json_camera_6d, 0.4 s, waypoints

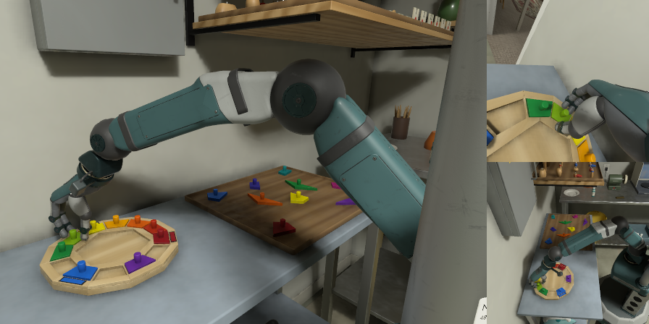R -349 147 661, -1 95 31, -94 -11 32, 28, tips 15 27 125, 24 71 125, 7 68 125. Base. Camera 367, 1 -96 -28
{"arm": {"position": [-0.349, 0.147, 0.661], "rotation": [-0.341, 0.293, -0.893, -0.940, -0.115, 0.321], "gripper": 0.028, "thumb": [0.015, 0.027, 0.125], "index": [0.024, 0.071, 0.125], "middle": [0.007, 0.068, 0.125]}, "base": [0.000, 0.000, 0.000]}

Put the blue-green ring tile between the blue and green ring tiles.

{"arm": {"position": [-0.349, 0.142, 0.659], "rotation": [-0.340, 0.291, -0.894, -0.941, -0.114, 0.320], "gripper": 0.025, "thumb": [0.015, 0.026, 0.125], "index": [0.024, 0.066, 0.125], "middle": [0.007, 0.067, 0.125]}, "base": [0.000, 0.000, 0.000]}
